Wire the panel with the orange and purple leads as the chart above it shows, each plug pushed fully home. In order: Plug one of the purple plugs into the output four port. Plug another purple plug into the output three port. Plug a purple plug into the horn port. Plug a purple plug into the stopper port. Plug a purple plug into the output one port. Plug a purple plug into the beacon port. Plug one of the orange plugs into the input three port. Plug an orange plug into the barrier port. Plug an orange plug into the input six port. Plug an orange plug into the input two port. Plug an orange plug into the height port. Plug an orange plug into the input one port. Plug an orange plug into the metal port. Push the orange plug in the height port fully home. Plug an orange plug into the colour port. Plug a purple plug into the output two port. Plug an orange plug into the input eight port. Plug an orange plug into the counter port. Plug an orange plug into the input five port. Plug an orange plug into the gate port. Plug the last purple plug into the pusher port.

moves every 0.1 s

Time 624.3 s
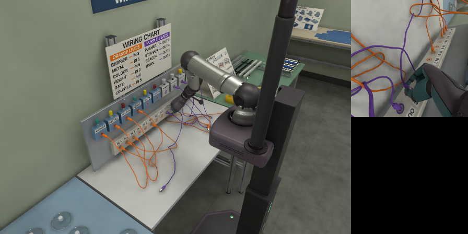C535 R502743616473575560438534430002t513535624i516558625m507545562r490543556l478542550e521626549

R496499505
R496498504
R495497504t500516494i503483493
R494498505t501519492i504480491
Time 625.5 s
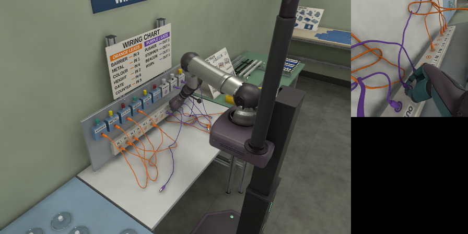C535 R500743618474576560438534429000t513536623i517557625m507545562r490543556l478542550e521628549

R496500502
R498500501
R500501499
R500501499
hold
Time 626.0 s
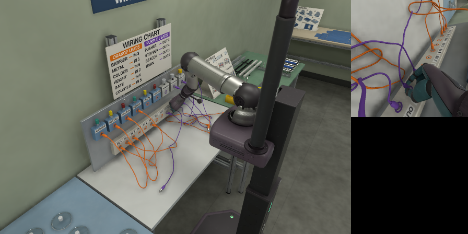C535 R500743617473575560438534430000t512536623i517557625m507545562r490543556l478542550e521628549

Rt504529486
hold
hold
Rt502515495i502485494
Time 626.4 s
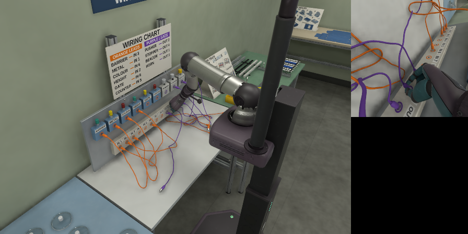C535 R500743617473575560438534430000t512536623i517557625m507545562r490543556l478542550e521628549

R499500500t500499500i500499500
Rt500498500i500502500
R499500501t500496500i500504500
Rt500494500i499506500m500499503r500499502l500499501
Rt502494501i498507500m500498507r500497503l501498505
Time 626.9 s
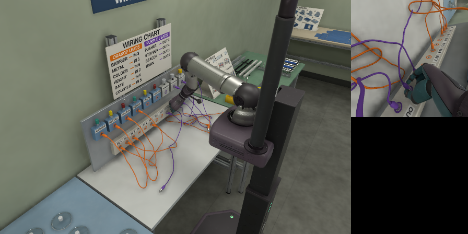C535 R499744618473575560438534429007t512531624i517561625m507545563r490543556l478542551e521628549

Rt502496501i498504500m500498507r500499505l500499504
Rt502499501m500498505r500499504l501499506
R501498499m500499504
R502498498t501501500r500500502l501499504
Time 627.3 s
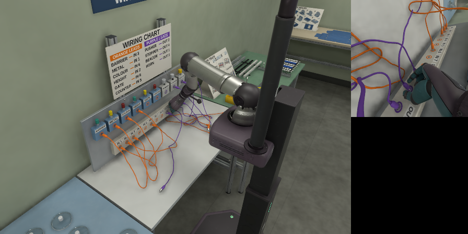C535 R500743618473575560438534429011t514528625i515566625m507542570r490541561l478540557e521628549

R505494495r500500502
R511489489m499501502r500500502
R522483481r500500502l500500501
R536479473r500500502
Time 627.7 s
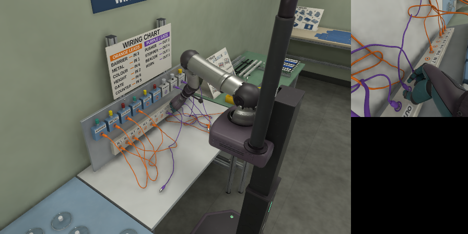C535 R503740615473575560438534430011t515528625i515566625m506543573r490541564l479539559e521624548

R549481465m500501501r500500502
R559487458e508474498
R564493453499498500500
R566496451497496499500m500500501
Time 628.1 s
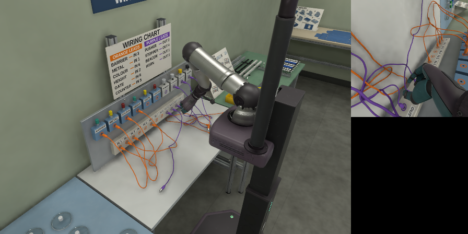C535 R521735602473575560438534429011t515528624i515566625m506544574r490541566l478539560e524614547

R560496460493489497500
R549495474488481493500
R536495488484473490500
R527496497483469487500
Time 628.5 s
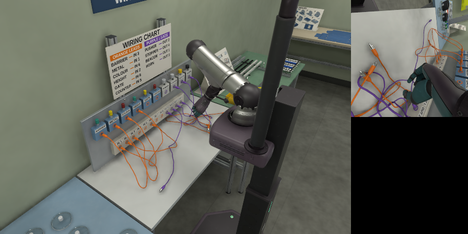C535 R538734591467582546454529416011t515528624i515566625m506543574r490541566l478539560e528614550

R523497500483466485500
R522497502485463485500
R521497501487461487500
R521498501489459491500
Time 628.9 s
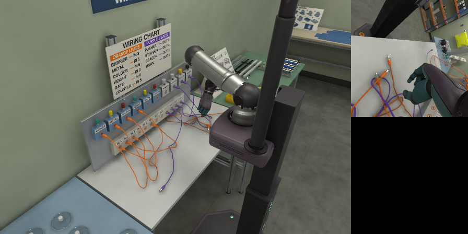C535 R546733590469594516498517401011t515528624i515566625m506543574r490541566l478539560e526622552

R521499500489459494500
R521500501488458498500
R521503502487458500500
R520507503486458501500
